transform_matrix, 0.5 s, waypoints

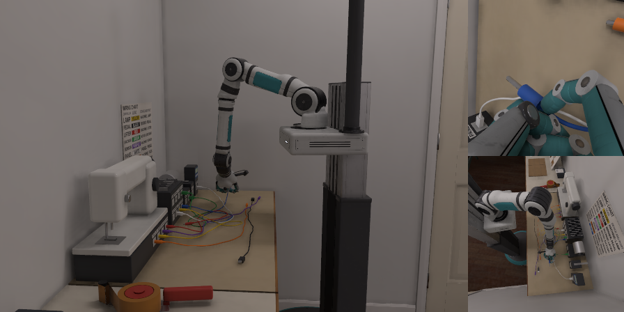R 382 -363 65, -12 -64 -76, 69 49 -53, 23, tips 0 25 112, 7 -4 130, -16 -19 81, -6 7 131, -27 -8 147. Base. Camera 384 1657 561, -1 -99 -15, -100 1 0
matrix: -0.709 0.694 -0.124 0.382 0.591 0.488 -0.643 -0.363 -0.386 -0.529 -0.756 0.065; gripper: 0.023; thumb: 0.000 0.025 0.112; index: 0.007 -0.004 0.130; middle: -0.016 -0.019 0.081; ring: -0.006 0.007 0.131; little: -0.027 -0.008 0.147
base: 0.000 0.000 0.000

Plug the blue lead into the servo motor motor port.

matrix: -0.922 0.301 0.244 0.421 0.112 0.809 -0.577 -0.326 -0.371 -0.504 -0.780 0.069; gripper: 0.009; thumb: 0.000 0.028 0.107; index: 0.001 0.000 0.124; middle: -0.012 -0.017 0.093; ring: 0.000 0.001 0.125
base: 0.000 0.000 -0.001
